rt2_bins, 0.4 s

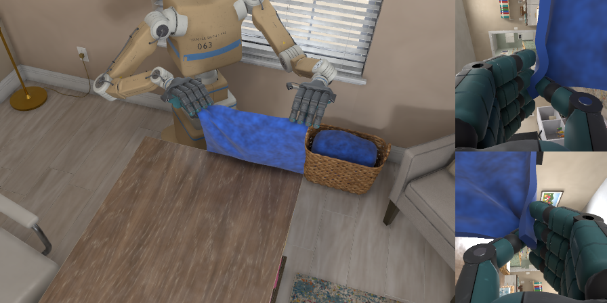R 591 -288 1064, 98 20 7, -7 -1 100, 0, tips 0 -13 180, 43 8 183, 14 8 183, -14 8 183, -43 8 183. L 860 -3 1105, 65 -75 -11, -7 9 -99, 0, tips 0 17 180, 43 -4 183, 14 -4 183, -14 -4 183, -43 -4 183. Camera 1728 -751 2145, -61 31 -73, 45 89 0

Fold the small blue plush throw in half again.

0 145 111 106 125 140 95 255 128 128 128 128 128 128 128 128 128 128 128 128 128 128 128 147 110 106 127 128 149 255 128 128 128 128 128 128 128 128 128 128 128 128 128 128 128
